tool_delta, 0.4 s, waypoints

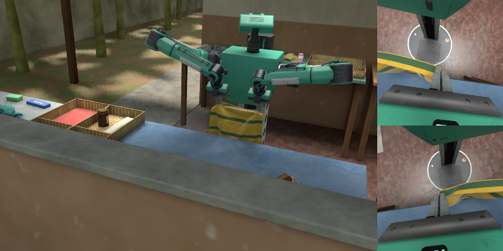R 187 712 1906, 17 91 39, 92 0 -40, 3. L 398 712 1815, 17 91 39, 92 0 -40, 3. Base. Camera 903, 1 41 91, 100 -2 0

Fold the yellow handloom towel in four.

R461501493500496500501 L460500494500496500501 B500500500
